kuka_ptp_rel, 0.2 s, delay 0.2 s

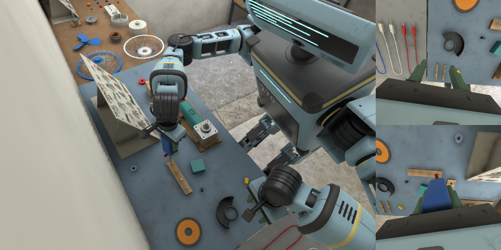R joints 117 10 -84 76 90 -96 40, 543 -13 184, 0 0 -100, 44 -90 0, 42. L joints 119 70 -88 131 -86 93 -119, 375 301 167, 0 0 -100, 1 -100 0, 56. Torso joints 417. Base. Camera 662 385 861, -25 -54 -81, -92 39 3

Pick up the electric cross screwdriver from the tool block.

R: PTP_REL {A1 -0.01, A2 0.01, A3 0.02, A4 0.14, A5 0.00, A6 -0.02, A7 0.13}
R: GRIP(31.8)
